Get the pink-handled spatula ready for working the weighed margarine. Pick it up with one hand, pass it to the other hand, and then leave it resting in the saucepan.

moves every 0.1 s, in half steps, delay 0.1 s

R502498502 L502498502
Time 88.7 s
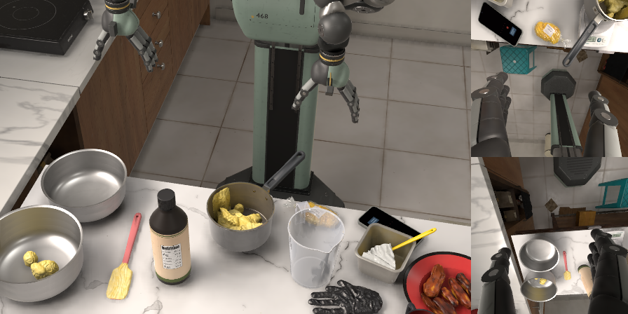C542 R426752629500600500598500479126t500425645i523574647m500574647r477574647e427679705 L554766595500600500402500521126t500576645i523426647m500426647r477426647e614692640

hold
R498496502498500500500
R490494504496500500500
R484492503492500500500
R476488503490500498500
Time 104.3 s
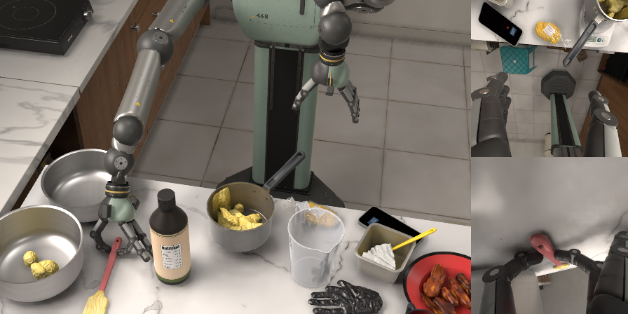C542 R422834534492580441594486468014t500482629i523601631m500514631r477601631e445756649 L554766595500600500402500521126t500576645i523426647m500426647r477426647e614691640

Rt500510493i500498502m500481487r500498502
Rt500516489i500495504m500473479r500495504
Ri500493506r500493506
Rt500517489i500493505m500472479r500493505
R502496506i500493505r500493505
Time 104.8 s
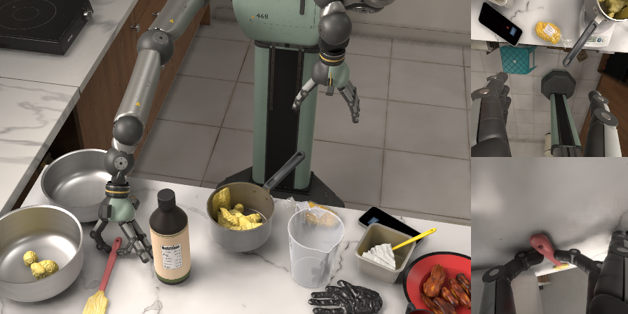C542 R422834534492580441594486468013t500482629i523596635m500514631r477596635e445756649 L554766595500600500402500521126t500576645i523426647m500426647r477426647e614691640

R502494506i500494504r500494504
R502494506500500500500t500516490i500493504m500473481r500494504
Ri500494504m500473480r500495503
Rt500517489i500494504m500472479
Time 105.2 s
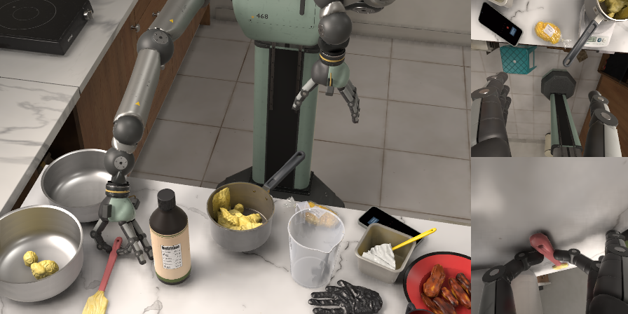C542 R422833534492581441594486468013t500482629i523590639m500513631r477588640e445756649 L554766595500600500402500521126t500576645i523426647m500426647r477426647e614691640

Ri500493504m500472478r500498501
Ri500496503r500498501
hold
R504500512r500498501
R513498524i500500499r500498501
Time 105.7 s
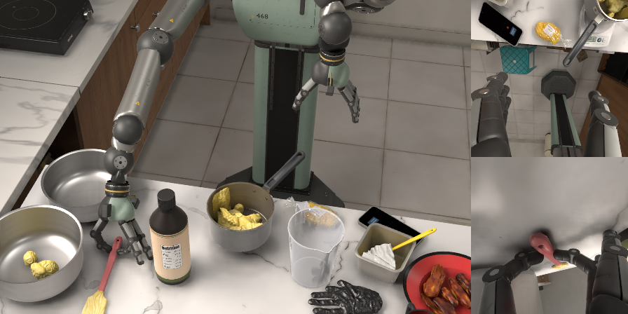C542 R422833534493581441594486468013t500482629i523589640m500513632r477584643e445756649 L554766595500600500402500521126t500576645i523426647m500426647r477426647e614691640

R525494539
R536492555r500498501
R546490566
R555492574
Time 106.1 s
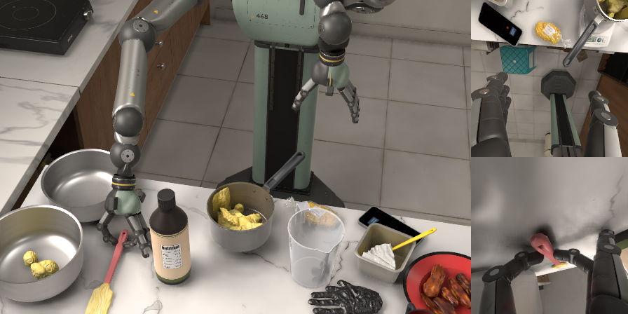C542 R426832541492581441594486468013t500482629i523585642m500513632r477582643e430750656 L554766595500600500402500521126t500576645i523426647m500426647r477426647e614691640

R556496572
R550502564500496500500t500513493i500504497m500486492r500498501
R538506551t500514493m500483490
R527504537t500499503i500519486m500504506r500521485e490496510
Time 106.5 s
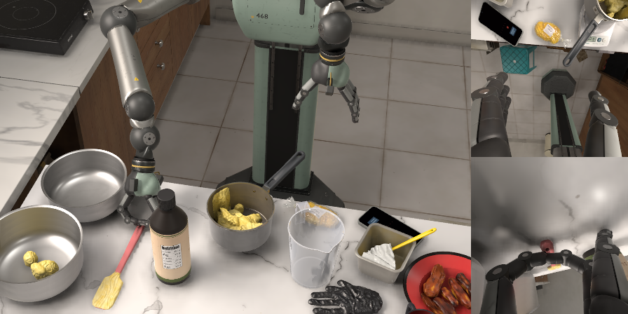C542 R437832556492580441594486469000t500488626i523584643m500501625r477581644e418747666 L554766595500600500402500521126t500576645i523426647m500426647r477426647e614691640

Rt500501503m500502505 Le494502498
R506500504t500504502r500518487
Rm500501501
Rt500504498i500502498m500496498
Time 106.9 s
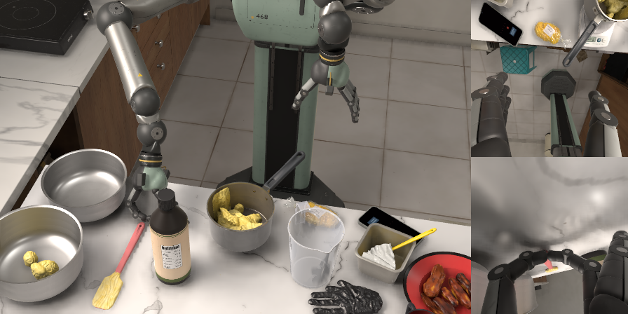C542 R440832560493580441594486470000t500489630i523600631m500504631r477600631e416746667 L554766595500600500402500521126t500576645i523426647m500426647r477426647e614691640

R500498502i500498502m500496498r500495504
R500494502t500501498i500497503r500494505
R500484502506498498500t500497499i500498501m500503500r500497503
R496474496510496498500t500490500i500501499m500513501r500502498
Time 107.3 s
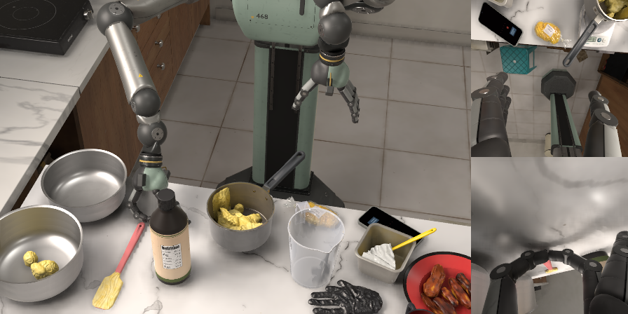C542 R440833560493580441594486470000t500490630i523601631m500504630r477599632e416746667 L554766595500600500402500521126t500576645i523426647m500426647r477426647e614691640

R491476484514494498500t500486500i500503497m500519500r500504496
R487484476516492497500t500487500m500516500 L502500502
R485492469516494497500r500502498
R483498467514494498500
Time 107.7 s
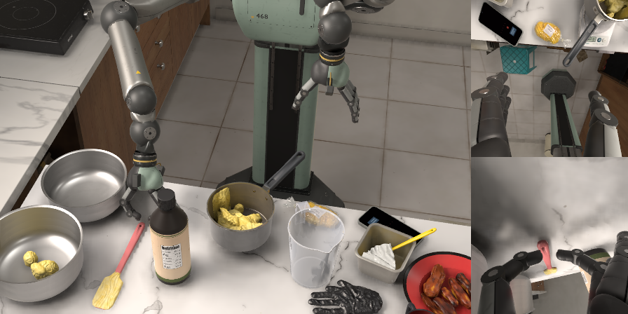C542 R438829557497586449595487473023t500479629i523602630m500520631r477598633e421743663 L554766595500600500402500521126t500576645i523426647m500426647r477426647e614691640

R483500469514494498500r500505496
R485500473512496498500t500499500
R489502480508498498500r500504496
R492500486506498500500r500503497
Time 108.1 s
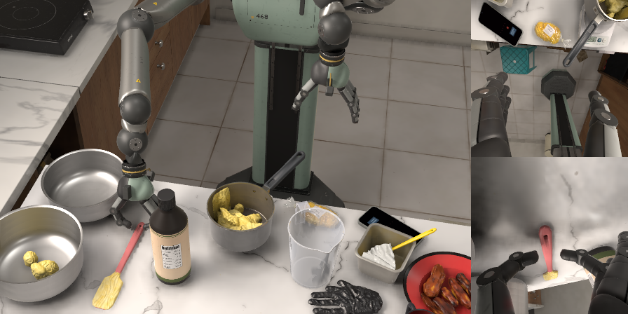C542 R435829550500591458596488475031t500475629i523602629m500524631r477600632e434744654 L554766595500600500402500521126t500576645i523426647m500426647r477426647e614691640

R496496494r500503497
hold
R498498504500500500500
hold
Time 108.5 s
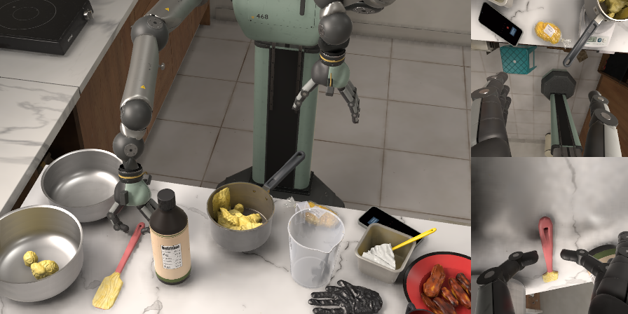C542 R434829548501592461596489476032t500474629i523602629m500524631r477600632e442746650 L554766595500600500402500521126t500576645i523426647m500426647r477426647e614691640

Rr500504496
R504500506
R504502506500502500500
R504506508500506500500
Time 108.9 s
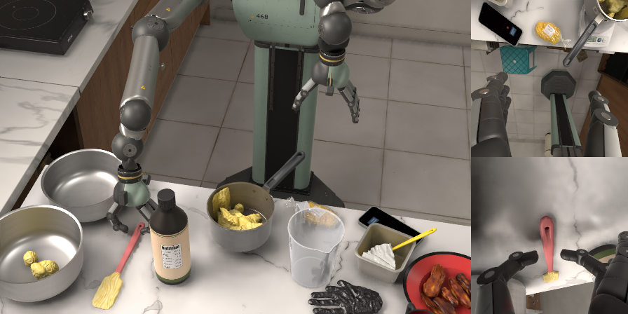C542 R433830548501592461596489476032t500474629i523602629m500524631r477600631e442746650 L554766595500600500402500521126t500576645i523426647m500426647r477426647e614691640

R504510508
R502510506
R500508504498502500500
R502508504
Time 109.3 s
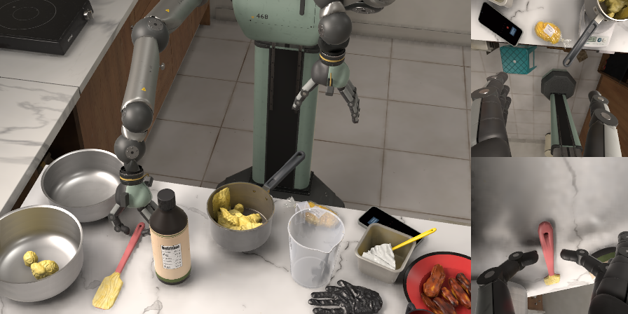C542 R434832548500592461596489473032t500474629i523602629m500524631r477600631e442748650 L554766595500600500402500521126t500576645i523426647m500426647r477426647e614691640

R502510506
R502510506
R500510506
R502496504
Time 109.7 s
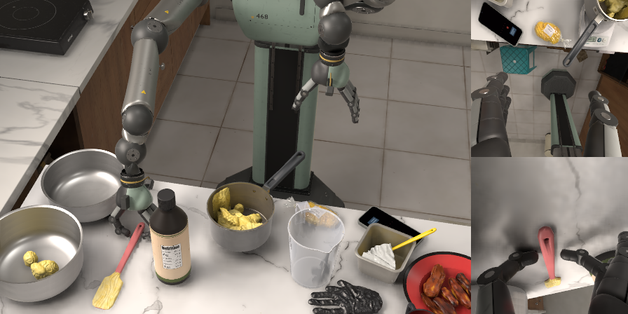C542 R434834548500592461596488473031t500475629i523602629m500524631r477600631e441749650 L554766595500600500402500521126t500576645i523426647m500426647r477426647e614691640

hold
hold
R500500506
hold
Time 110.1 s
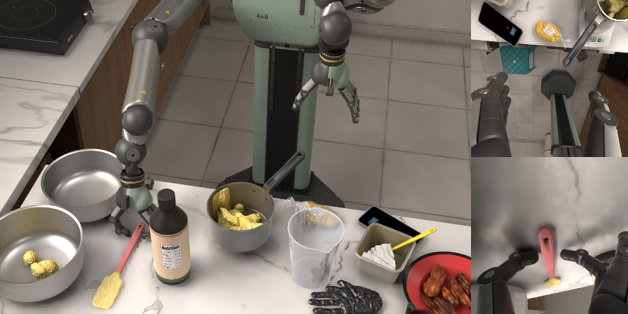C542 R434834548500592461596488473031t500475629i523602629m500524631r477600631e442749650 L554766595500600500402500521126t500576645i523426647m500426647r477426647e614692640

hold
Rt500501500m500499500r500502498
Rt500505500m500495500
hold
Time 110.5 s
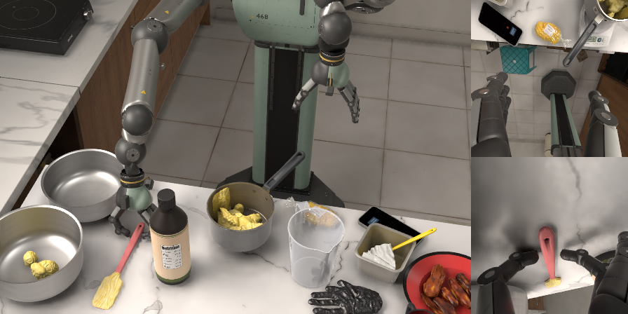C542 R434834548500592461596488473030t500475629i523602629m500523631r477600632e442749650 L554766595500600500402500521126t500576645i523426647m500426647r477426647e614691640

Rm500495500r500503497
Rt500503500m500495500
Rm500495500
Rt500503500m500495500
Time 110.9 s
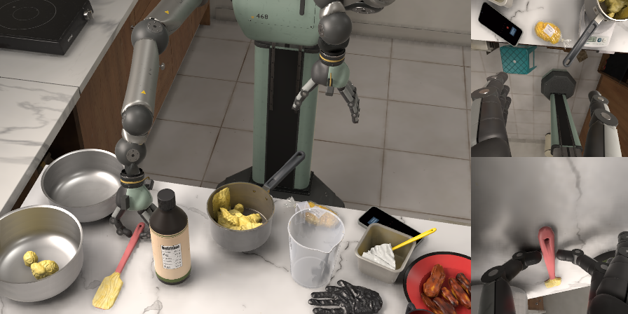C542 R434834548500592461596488473020t500480629i523602629m500517631r477599632e442749650 L554766595500600500402500521126t500576645i523426647m500426647r477426647e614691640

Rt500503500m500495500
Rt500504500m500495500
Rt500504500m500498500
Rt500502498m500495497r500503497
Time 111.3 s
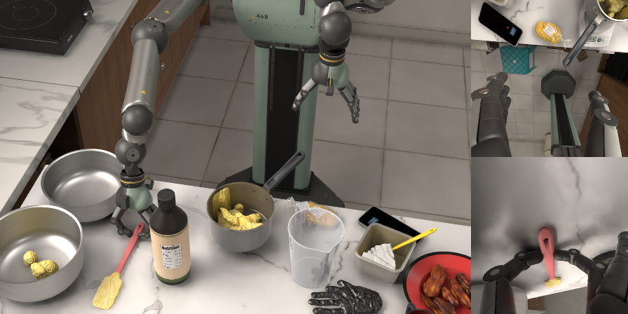C542 R434834548500592461596488473013t500482630i523602629m500513631r477599632e442749650 L554766595500600500402500521126t500576645i523426647m500426647r477426647e614691640

Rt500508494i500496503m500485490r500501499
Rt500514490i500494505m500476482r500498502
R502500504t500517489i500494505m500474480r500495504
R502502506t500518488i500494505m500472479r500495504
R502502506t500515491i500494505m500476484r500494504
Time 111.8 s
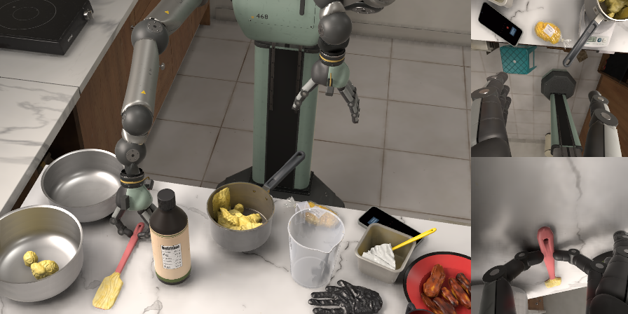C542 R434834548500592461595488473012t500482629i523597633m500513631r477596635e442749650 L554766595500600500402500521126t500576645i523426647m500426647r477426647e614691640

Ri500493504r500495503
Rt500516490i500493504m500474482r500496502
Rt500518488i500493504m500472479r500495503
Ri500493504r500493504
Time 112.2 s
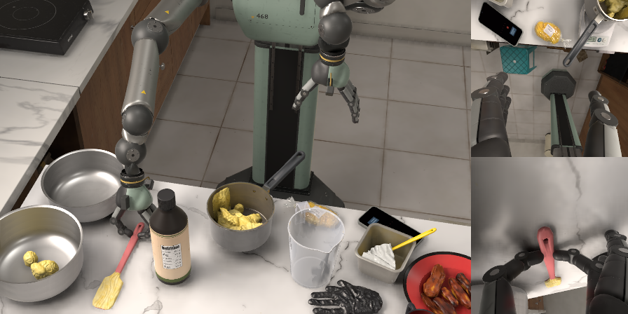C542 R434834548500592460595488473012t500482629i523589639m500512631r477588640e442749650 L554766595500600500402500521126t500576645i523426647m500426647r477426647e614692640

Ri500493504r500493504
Ri500493504
hold
hold
R504502512502498502500
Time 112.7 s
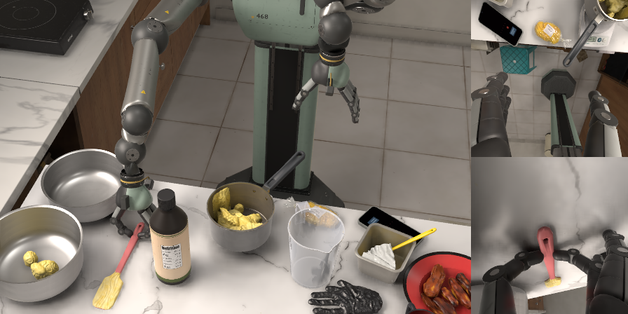C542 R434834548501592460595488473012t500482629i523588640m500512631r477582644e441749650 L554766595500600500402500521126t500576645i523426647m500426647r477426647e614692640

R509500520
R517500533500496502500i500493504r500498500
R522500545500494502500
R524500549500492502500i500493504r500498501
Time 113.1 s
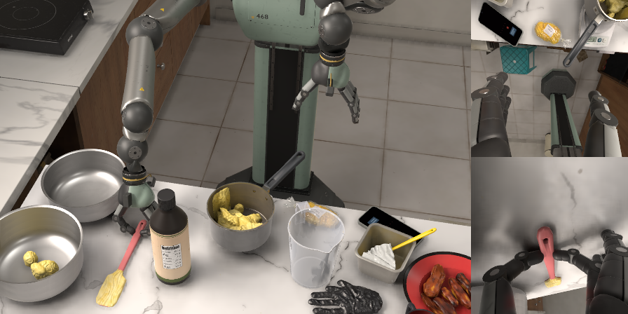C542 R436834551501592461596488474012t500482630i523586641m500512631r477580644e436747653 L554766595500600500402500521126t500576645i523426647m500426647r477426647e614692640

R526502547500492502500
R523502539
R517504533502496502500
R511504520
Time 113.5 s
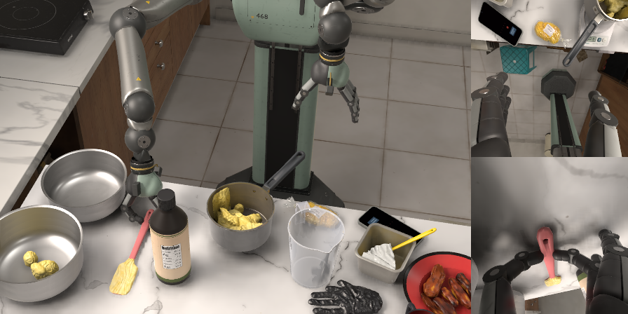C542 R440833560502592460597488477012t500482630i523583643m500512631r477579645e426745660 L554766595500600500402500521126t500576645i523426647m500426647r477426647e614692640

hold
hold
R502498502500500500500
hold
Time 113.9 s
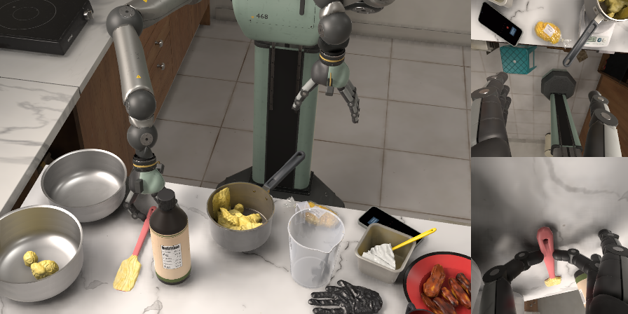C542 R441833562503592461597487478012t500482630i523583643m500512631r477579645e424745661 L554766595500600500402500521126t500576645i523426647m500426647r477426647e614692640

hold
hold
Rt500517489m500475481r500499500
Rt500508496i500499501m500487493
Rt500499500i500500501m500499500r500501500
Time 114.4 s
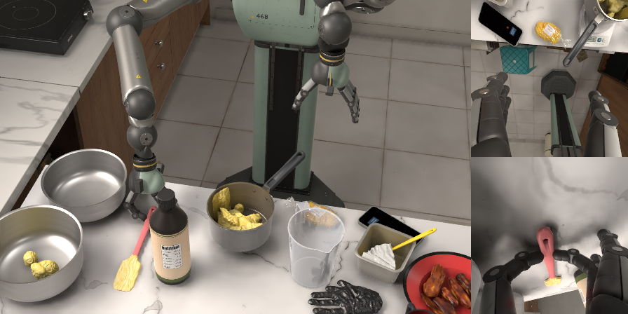C542 R442833562504592461597487478012t500482630i523582643m500512631r477578645e424745661 L554766595500600500402500521126t500576645i523426647m500426647r477426647e614692640

Ri500499500m500501500r500501500
Rt500499500i500499500
Rt500499500i500498500m500502500
Rt500497500i500499500m500503500
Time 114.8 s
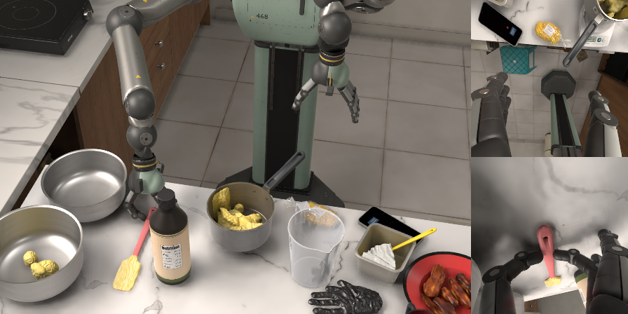C542 R441833562504592461597487478013t500482630i523583643m500513631r477579645e424745661 L554766595500600500402500521126t500576645i523426647m500426647r477426647e614692640

Rt500494500i500503498m500507500r500504498
Rt500492500i500511493m500509499r500513493
Ri500513492m500508499r500514492
Rt500497499i500514491r500511492
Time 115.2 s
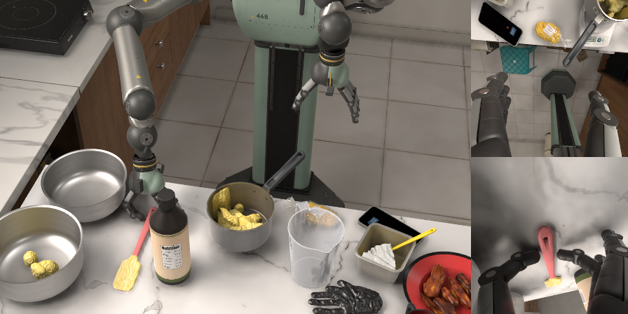C542 R441833562503592461597487478027t500476629i523589639m500520631r477587641e424745661 L554766595500600500402500521126t500576645i523426647m500426647r477426647e614692640

Ri500509493r500507495
Ri500506495r500509493
Rr500508493
Ri500503498
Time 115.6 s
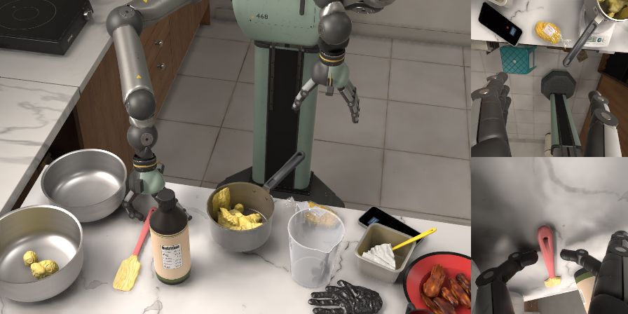C542 R442833562503592461597487478032t500474628i523599633m500524631r477599633e424745661 L554766595500600500402500521126t500576645i523426647m500426647r477426647e614692640

Rt500501501r500503497
Ri500504497r500502498
hold
R500498502
R498496496500498502500r500502498
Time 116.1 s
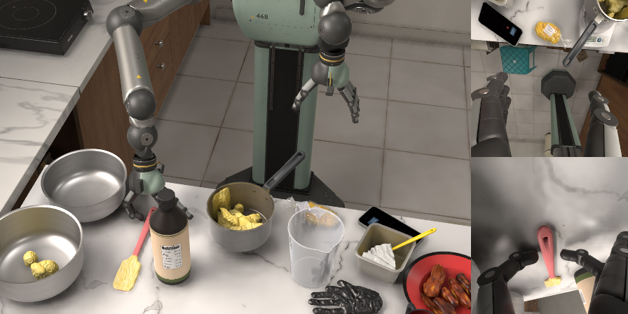C542 R442833562503592461597487478031t500475629i523602630m500524631r477598633e424745661 L554766595500600500402500521126t500576645i523426647m500426647r477426647e614691640

R498496488r500505495
R497494474498498504500
R493494462496498504500
R493494458496498502500
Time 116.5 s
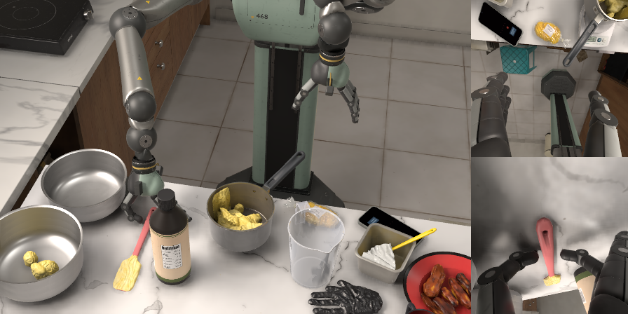C542 R441833558502592460597489479031t500475629i523601630m500524631r477597634e427745658 L554766595500600500402500521126t500576645i523426647m500426647r477426647e614692640

R493496464
R497498478498500502500
R498498494
Ri500502498
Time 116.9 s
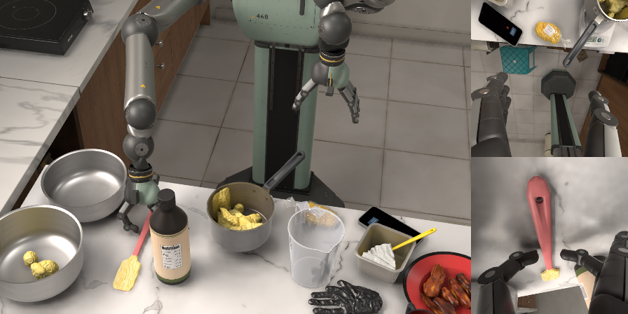C542 R439832550502591459597489480031t500475629i523601630m500524631r477598633e435747653 L554766595500600500402500521126t500576645i523426647m500426647r477426647e614691640

hold
hold
hold
hold
R500500500
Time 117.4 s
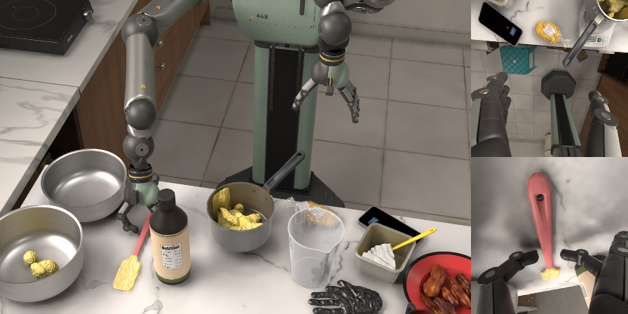C542 R439832550501591458597490480031t500475629i523601631m500524631r477598633e435747653 L554766595500600500402500521126t500576645i523426647m500426647r477426647e614691640

hold
hold
R500498502
hold
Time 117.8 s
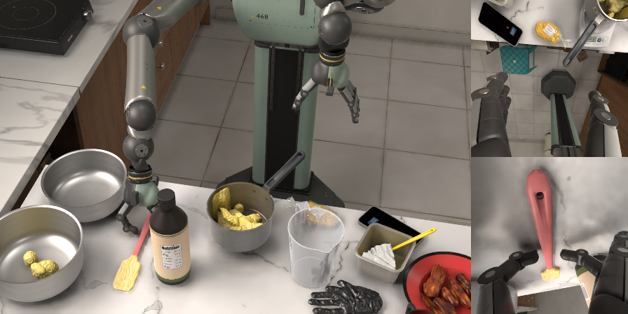C542 R439833550501591458597490480031t500475629i523601631m500524631r477598633e436747653 L554766595500600500402500521126t500576645i523426647m500426647r477426647e614691640

R502498504
R502500506498500498500
R502500508498502496500
R500504508
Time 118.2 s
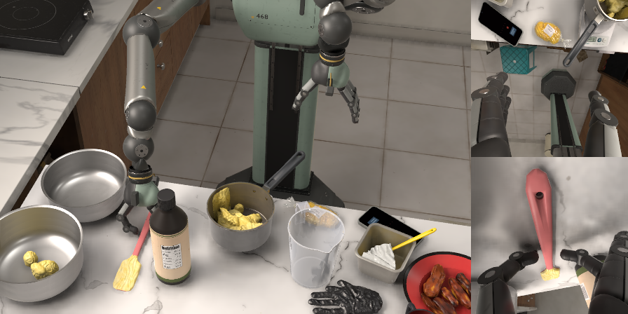C542 R439833550502591458597489480031t500475629i523601631m500524631r477598633e435747653 L554766595500600500402500521126t500576645i523426647m500426647r477426647e614691640

R500508504
R500510502
R502498504
Rt500499500
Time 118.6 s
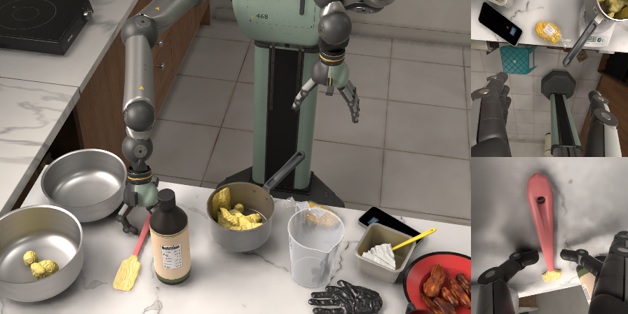C542 R439834550502591458597488479031t500475629i523601631m500524631r477598633e435748654 L554766595500600500402500521126t500576645i523426647m500426647r477426647e614691640

Rt500499500
hold
hold
hold
Rt500501500i500502498m500499500
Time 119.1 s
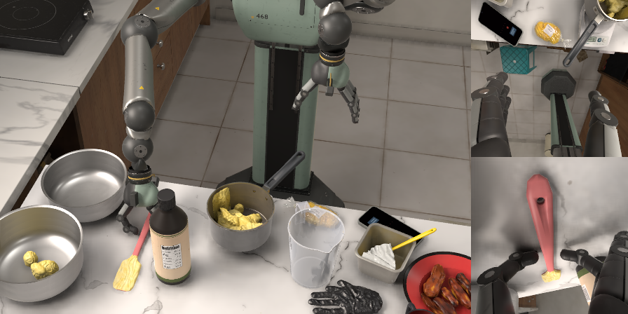C542 R439834550502591458597488479031t500475629i523601631m500524631r477598633e434748654 L554766595500600500402500521126t500576645i523426647m500426647r477426647e614692640

Rt500505500m500495500
hold
Ri500502498m500495500
Rt500503500m500495500
Rm500495500
